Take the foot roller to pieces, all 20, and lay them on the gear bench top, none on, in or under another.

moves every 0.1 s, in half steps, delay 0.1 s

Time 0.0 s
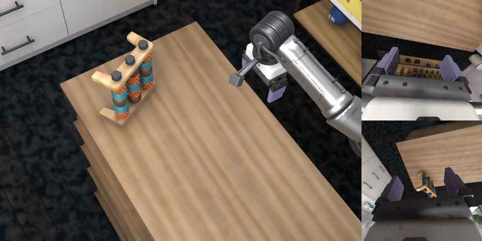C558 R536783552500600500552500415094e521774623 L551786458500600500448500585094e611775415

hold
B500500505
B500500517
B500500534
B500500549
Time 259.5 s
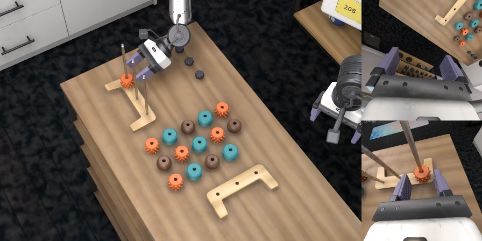C558 R464865525422542455450500587052e507790605 L592786428500600500419500558094e664775411

R467518483
R481508490
hold
hold
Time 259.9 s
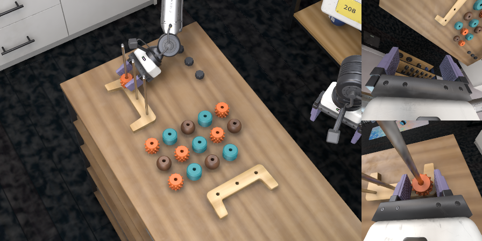C558 R457870521422542455450500587052e505792598 L592786428500600500419500558094e664775411

R502500502500500500475
hold
hold
hold
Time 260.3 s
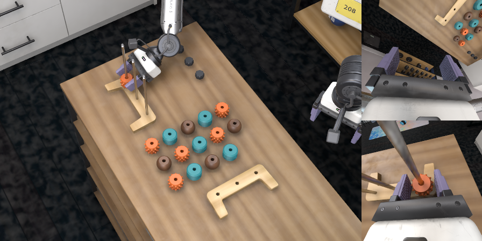C558 R457870521422542455450500587051e505792598 L592786428500600500419500558094e664775411

hold
hold
hold
hold
R500470500
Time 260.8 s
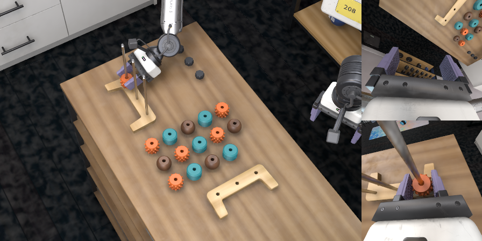C558 R457870521422542455450500587042e505792598 L592786428500600500419500558094e664775411

R500438500
R498410500
R498394500
R500384500
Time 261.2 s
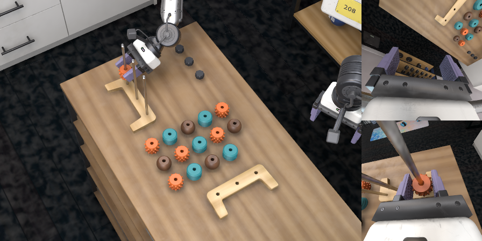C558 R457856521422542455450500587042e507788604 L592786428500600500419500558094e664775411

R500384500
R500384500
R500386498
R500386498
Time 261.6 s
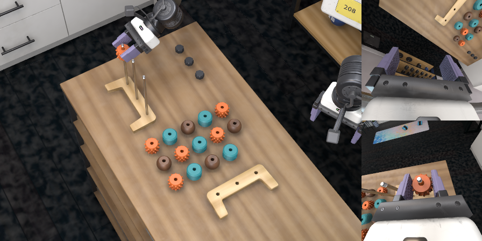C558 R457831521422542455450500587042e512784615 L592786428500600500419500558094e664775411

R502394496
R521422488
R542462476
R568506460
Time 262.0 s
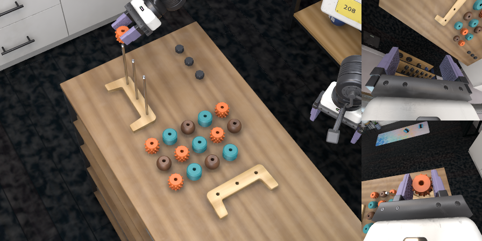C558 R460812519422542455450500587042e514782619 L592786428500600500419500558094e664775411

R583536449
R589550446e469496441 Le500500502
R589550446e468496431
R589548446e465498421
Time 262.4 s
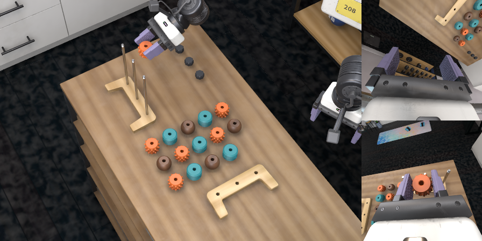C558 R477819509421542455450500587042e510782611 L592786428500600500419500558094e664775411

R589552446
R589550446
R589550446500498500500
R591550446
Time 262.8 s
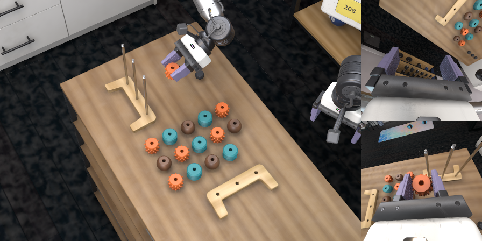C558 R496830498422542454450500587042e503783593 L592786428500600500419500558094e664775411

R589550446e489526377
R589550446e497532375
R589550446
R591550448
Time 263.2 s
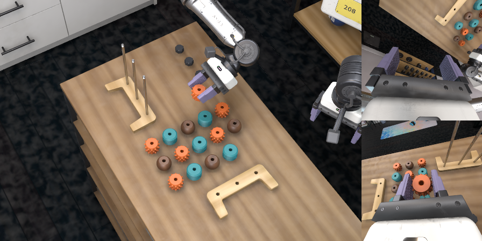C558 R515840486422542454449500586042e501789568 L592786428500600500419500558094e664775411

R591548448
R591550446
R589550446502498500500e548556394
R585558449e553554404
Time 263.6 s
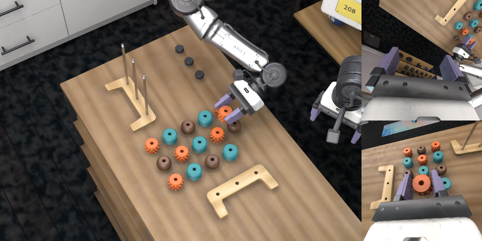C558 R534851475422542454449500586042e506801543 L592786428500600500419500558094e664775411

R576566457e555558421
R555580469e551560446
R532586483e539554471
R513568493
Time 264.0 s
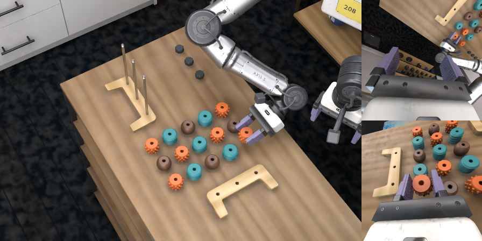C558 R548866467422542454449499586042e518813526 L592786428500600500419500558094e664775411

R504544498
R500518500
hold
hold
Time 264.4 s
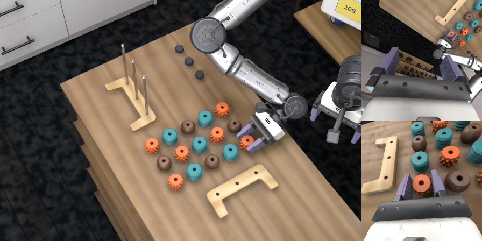C558 R549874466422542454449500586042e521819525 L592786428500600500419500558094e664775411

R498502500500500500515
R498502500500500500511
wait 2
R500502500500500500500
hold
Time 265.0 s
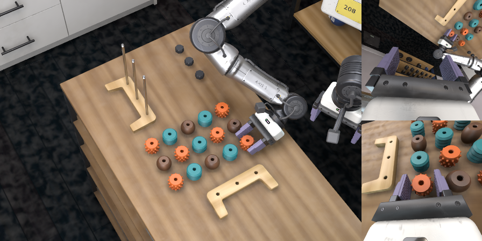C558 R549874466422542454449500586053e521819525 L592786428500600500419500558094e664775411

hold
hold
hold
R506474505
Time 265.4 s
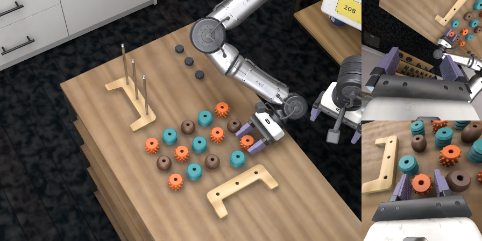C558 R549874466422542453449500586053e521819525 L592786428500600500419500558094e664775411

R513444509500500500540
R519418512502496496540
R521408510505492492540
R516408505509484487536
